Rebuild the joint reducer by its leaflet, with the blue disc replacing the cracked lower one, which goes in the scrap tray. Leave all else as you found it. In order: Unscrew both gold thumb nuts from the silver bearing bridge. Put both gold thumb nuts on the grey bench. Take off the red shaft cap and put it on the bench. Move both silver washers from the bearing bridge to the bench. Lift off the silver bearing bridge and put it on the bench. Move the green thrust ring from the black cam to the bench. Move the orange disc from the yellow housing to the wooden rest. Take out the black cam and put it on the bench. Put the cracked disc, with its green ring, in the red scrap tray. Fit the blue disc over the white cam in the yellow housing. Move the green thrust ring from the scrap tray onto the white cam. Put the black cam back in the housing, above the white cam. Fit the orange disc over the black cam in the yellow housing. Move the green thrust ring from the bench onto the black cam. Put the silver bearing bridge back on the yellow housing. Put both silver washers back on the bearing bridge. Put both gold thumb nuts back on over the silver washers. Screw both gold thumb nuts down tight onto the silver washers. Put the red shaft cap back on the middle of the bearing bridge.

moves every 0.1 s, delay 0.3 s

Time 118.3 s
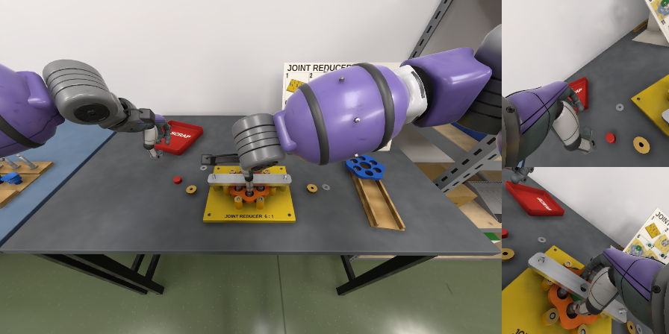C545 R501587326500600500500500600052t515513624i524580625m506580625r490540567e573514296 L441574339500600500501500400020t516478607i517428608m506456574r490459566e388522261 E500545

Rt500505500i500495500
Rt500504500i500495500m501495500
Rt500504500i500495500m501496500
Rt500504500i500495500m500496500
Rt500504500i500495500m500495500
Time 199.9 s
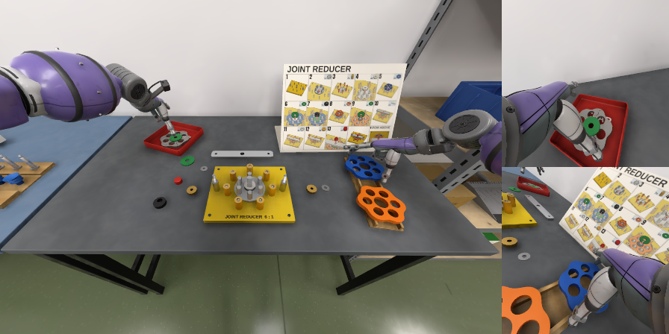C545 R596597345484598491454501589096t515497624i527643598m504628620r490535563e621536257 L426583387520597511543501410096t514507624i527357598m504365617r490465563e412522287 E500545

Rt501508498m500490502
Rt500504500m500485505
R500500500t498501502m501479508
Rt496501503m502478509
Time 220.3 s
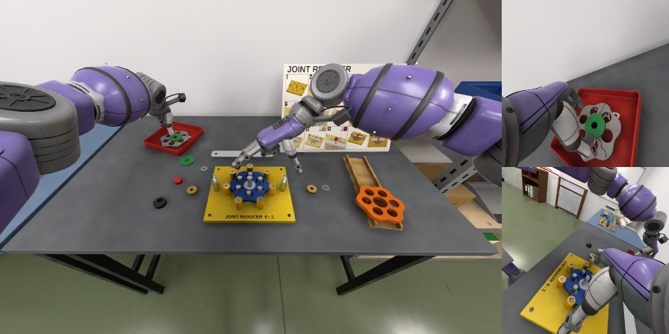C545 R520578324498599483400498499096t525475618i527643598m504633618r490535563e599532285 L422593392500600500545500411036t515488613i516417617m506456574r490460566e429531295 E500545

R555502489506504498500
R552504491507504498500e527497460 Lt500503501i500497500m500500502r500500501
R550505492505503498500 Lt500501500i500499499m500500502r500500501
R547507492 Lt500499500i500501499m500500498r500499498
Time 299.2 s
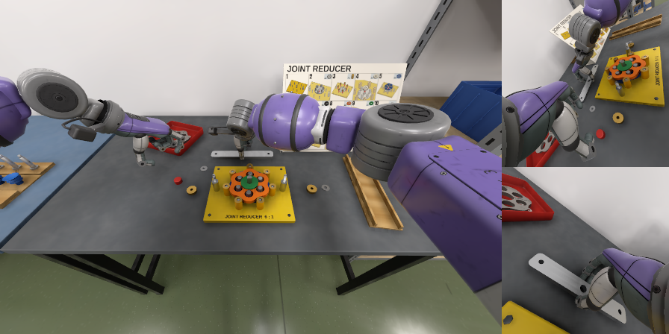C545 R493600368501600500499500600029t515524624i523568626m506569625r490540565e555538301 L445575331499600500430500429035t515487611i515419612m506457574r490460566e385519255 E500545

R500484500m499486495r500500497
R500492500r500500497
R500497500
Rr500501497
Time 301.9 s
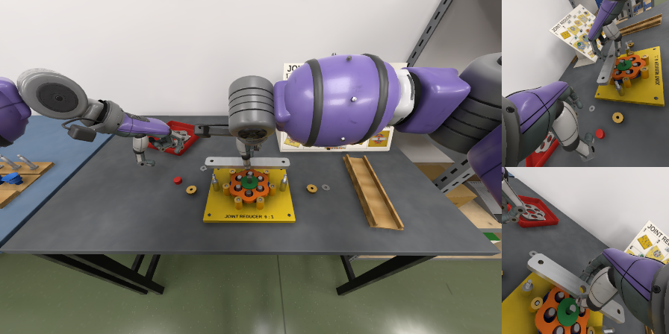C545 R500577330501600501501499600028t515524624i524567626m506567625r490542556e575522297 L445575331500600500430500429035t515487611i515419612m506457574r490460566e385519254 E500545

R500500499
hold
hold
hold
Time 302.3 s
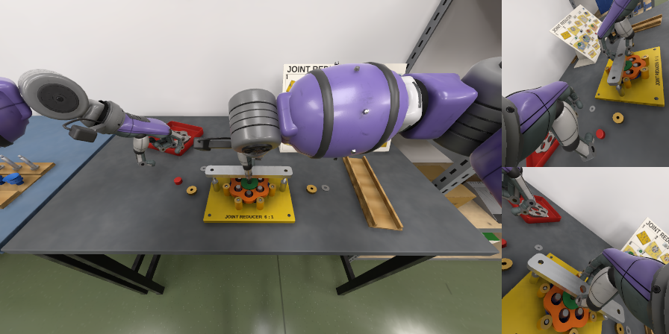C545 R500579326502600501501499600028t515524624i524567626m506567625r490542556e575523297 L445576331499600500430500429035t515487611i515419612m506457574r490460566e385519255 E500545

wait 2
R500500499501501499500
R501501499501501498500
hold
R500500500
R500500499
hold
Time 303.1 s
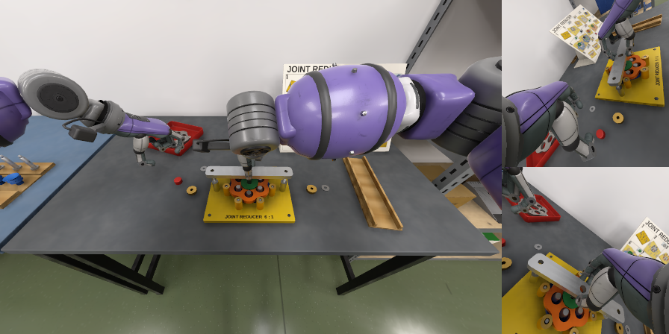C545 R500579326503600501502499600028t515524624i524567626m506567625r490542556e574523297 L445576331499600500430500429035t515487611i515419612m506457574r490460566e385519255 E500545

R500500500
hold
hold
hold
hold
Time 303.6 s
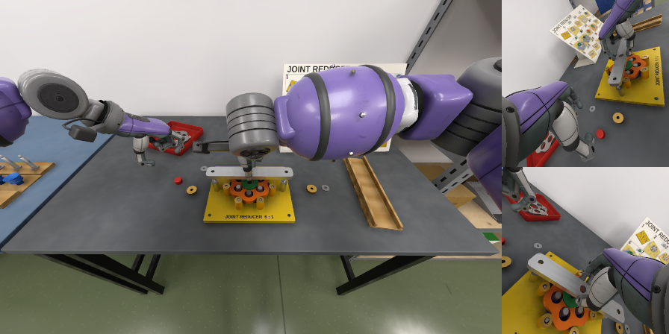C545 R500580326503600501502499600028t515524624i524567626m506567625r490542556e574524297 L445576331499600500430500429035t515487611i515419612m506457574r490460566e385519255 E500545

hold
R500500500501500500500
hold
R500501500
R500501500
R500501500
R500501500
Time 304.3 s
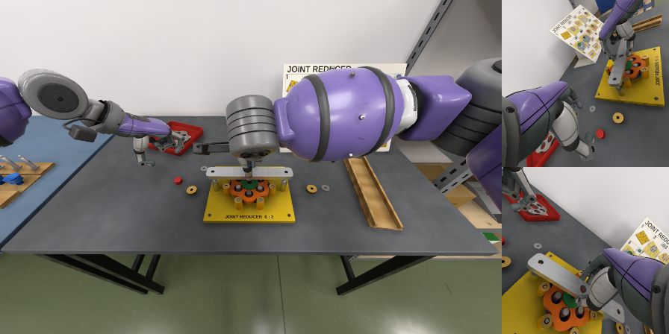C545 R500580326503600502502498600028t515524624i524567626m506567625r490542556e574524297 L445576331499600500430500429035t515487611i515419612m506457574r490460566e385519255 E500545

R500502500
R500502500
R500502500
R500502500
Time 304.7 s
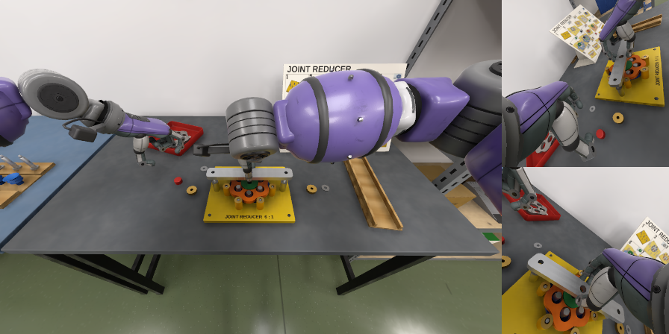C545 R500581326503600502502498600028t515524624i524567626m506567625r490542556e574524297 L445576331499600500430500429035t515487611i515419612m506457574r490460566e385519255 E500545

R500502500
hold
hold
hold
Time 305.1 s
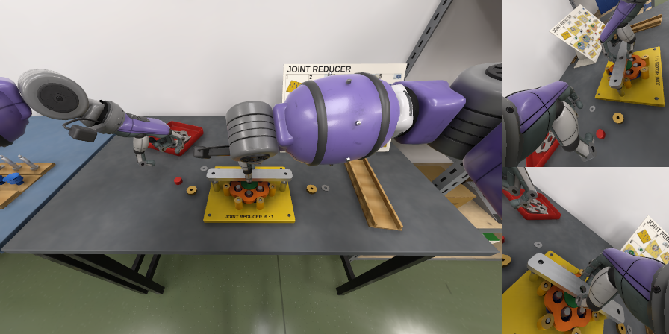C545 R500582326503600502502498600028t515524624i524567626m506567625r490542556e574525298 L445576331499600500430500429035t515487611i515419612m506457574r490460566e385519255 E500545

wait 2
R500500500
R500501499499500500500
hold
R500501500
R500501500
R500502500
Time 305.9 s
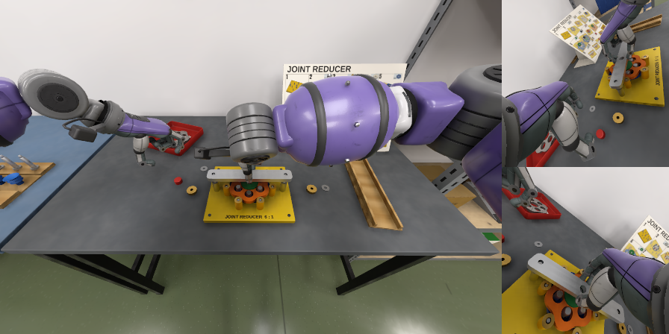C545 R500583326503600501502498600028t515524624i524567626m506567625r490542556e574525298 L445576331499600500430500429035t515487611i515419612m506457574r490460566e385519255 E500545

R500502500
R500503500
R500503501
R500504501
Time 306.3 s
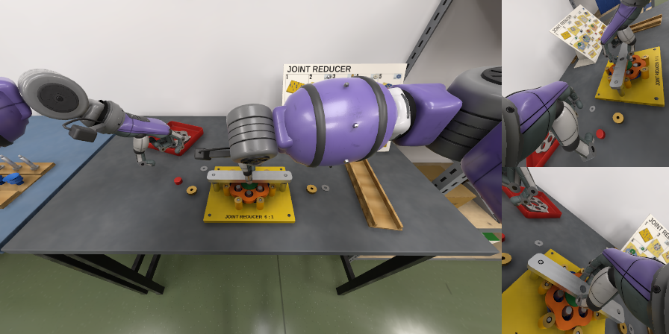C545 R500584326503600501502499600028t515524624i524567626m506567625r490542556e574526298 L445576331499600500430500429035t515487611i515419612m506457574r490460566e385519255 E500545

R499504500
R499503499
R500503499
R500503499
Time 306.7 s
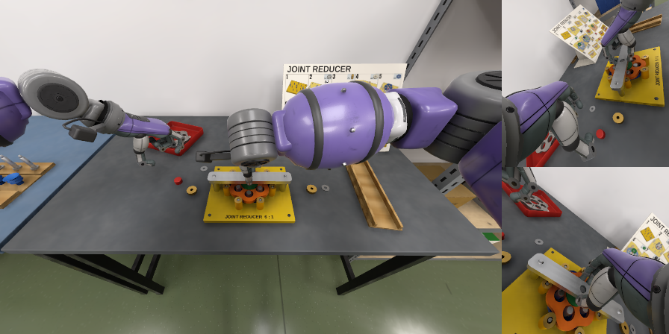C545 R500586326503600501502499600028t515524624i524567626m506567625r490542556e574527298 L445576331499600500430500429035t515487611i515419612m506457574r490460566e385519255 E500545

hold
R501501500
hold
hold
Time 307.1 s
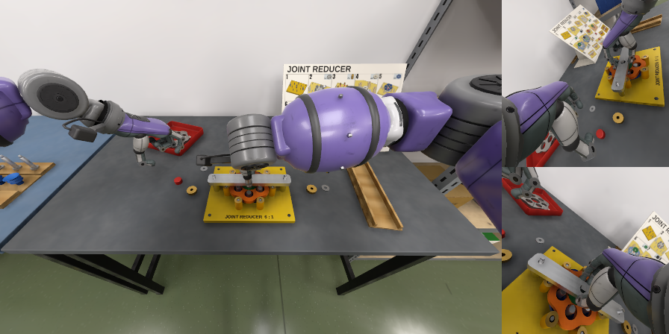C545 R500587326503600501502499600028t515524624i524567626m506567625r490542556e573528298 L445576331499600500430500429035t515487611i515419612m506457574r490460566e385519255 E500545

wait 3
R500500500t502516496i499491497m500492497
Rt500499500i500499500m500499500
Ri500501500m500501500
Rt500499500i500502500m500502500
Rt500499500i500502500m500502500
Rt500498500i500503500m500503500
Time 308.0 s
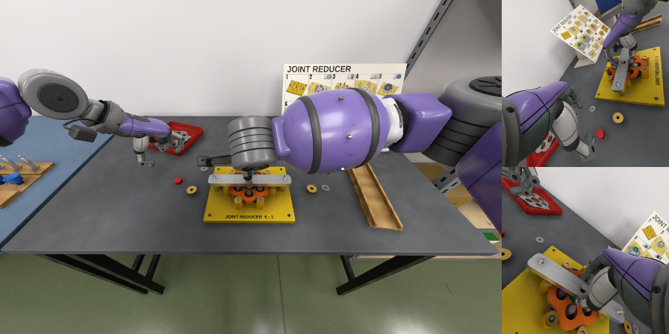C545 R501587326503600501502498600031t515522625i524568626m506568625r490542556e574528298 L445576331499600500430500429035t515487611i515419612m506457574r490460566e385519255 E500545

Rt500493500i500508500m500508500r500499504
Rt500491500i500511500m500511500r500499505
R499498500t500494500m500508500r500499505
R499497500r500499505
R500495500r500499505
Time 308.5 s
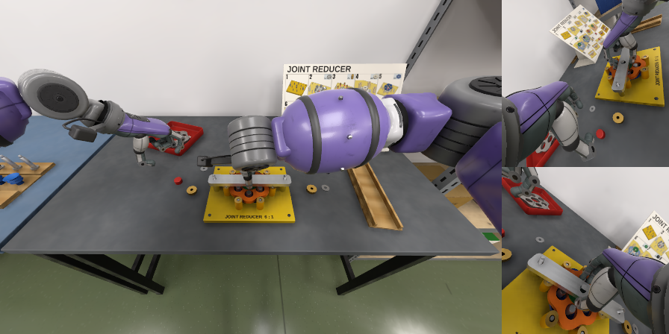C545 R501587326503600501502499600046t515516625i524576626m506577625r490541559e574528298 L445576331499600500430500429035t515487611i515419612m506457574r490460566e385519255 E500545

R501492500e501492499
R501484500e500487499
R500476499
R500476499500499499500
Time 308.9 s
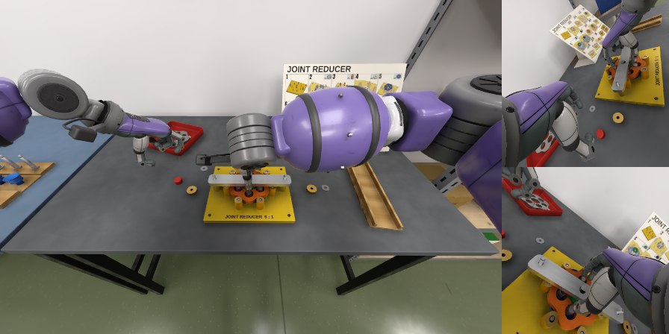C545 R500586326503600501502499600052t514513625i524580626m506580625r490540565e574527298 L445576331499600500430500429035t515487611i515419612m506457574r490460566e385519255 E500545

R500480500
R500490500500500500500
hold
hold
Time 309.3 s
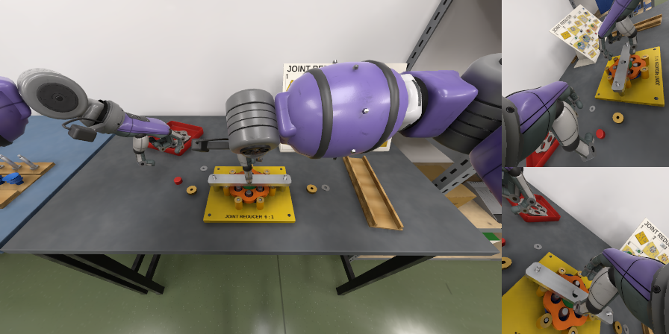C545 R501576326504600502501498600052t514513625i524580626m506580625r490540566e574521297 L445575331499600500430500429035t515487611i515419612m506457574r490460566e385519255 E500545

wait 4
Ri499501500m500499500
Rt501494501i498507501m499490497
Rt500485501i495516501m499471479
Rt501479499i494521498m500466460
Rt500481498i493517497m500477460
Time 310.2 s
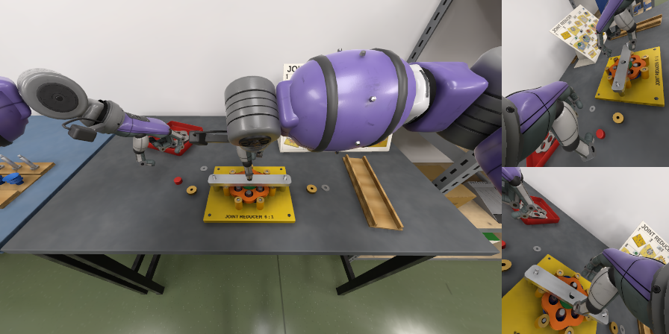C545 R501575326504600502501498600053t514513625i524581626m506580625r490540566e574521297 L445575331499600500430500429035t515487611i515419612m506457574r490460566e385519255 E500545

Rm501491474
Rm501498487
hold
Rm500500496
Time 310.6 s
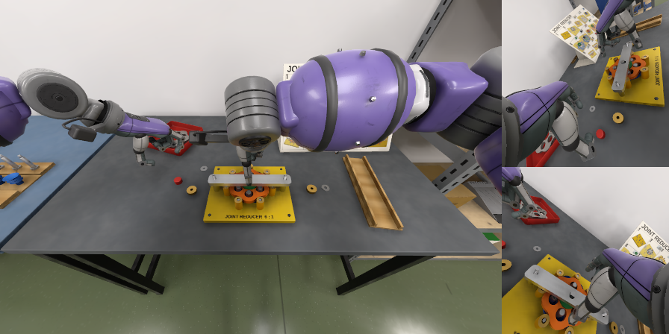C545 R501575326504600502501498600068t515491624i516604624m506545584r490540566e574521297 L445575331499600500430500429035t515487611i515419612m506457574r490460566e385519255 E500545

hold
R502500500t500508502i500491502 L501501501500499500500t501497496i501504496
R508500500t500514502i500486502 L503502504500496500500t502491495i501505495
R517500501t500515500i500484498 L506505508500491500500t501495496i501505496
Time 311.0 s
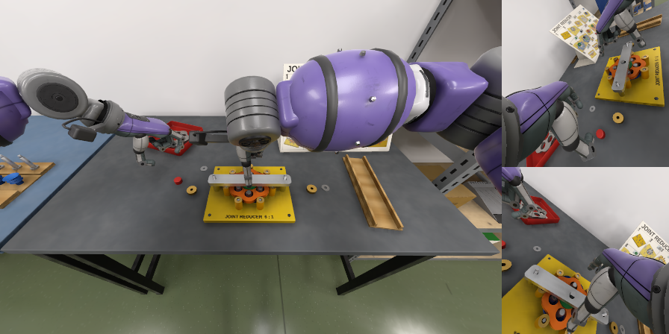C545 R501575326504600502501498600072t515488623i515606624m506544575r490540566e574521297 L445575331499600500430500429035t515487611i515419612m506457574r490460566e385519255 E500545

R530500503500500501500t500510497i500488493 L511509514500484500500t501497498i501504499
R540500503t500508492i500489486e541499481 L515514519500478500500t501497499i501505500
R548501504499499501500t501510485i501489485 L518517523500474500500t500499500i500501500
R552503506t501510485i502490489 L519520525500470500500t500501500i499500500
